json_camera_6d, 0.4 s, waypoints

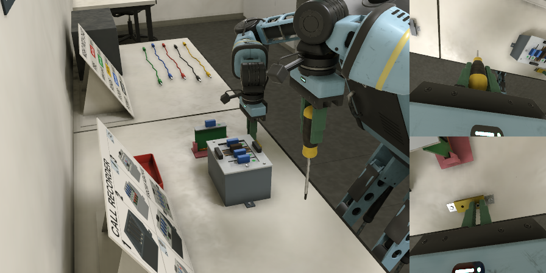R 151 -4 1418, 4 88 48, -26 -45 85, 10. L 197 -9 817, 4 88 48, -26 -45 85, 29. Base. Camera 702, -4 -88 -48
{"right": {"position": [0.151, -0.004, 1.418], "rotation": [-0.965, 0.154, -0.211, -0.258, -0.454, 0.853], "gripper": 0.010}, "left": {"position": [0.197, -0.009, 0.817], "rotation": [-0.964, 0.161, -0.210, -0.261, -0.454, 0.852], "gripper": 0.029}, "base": [0.000, 0.000, 0.000]}

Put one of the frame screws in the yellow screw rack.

{"right": {"position": [0.151, -0.007, 1.416], "rotation": [-0.965, 0.154, -0.211, -0.259, -0.454, 0.853], "gripper": 0.018}, "left": {"position": [0.197, -0.009, 0.817], "rotation": [-0.964, 0.160, -0.210, -0.261, -0.454, 0.852], "gripper": 0.000}, "base": [0.000, 0.000, 0.000]}
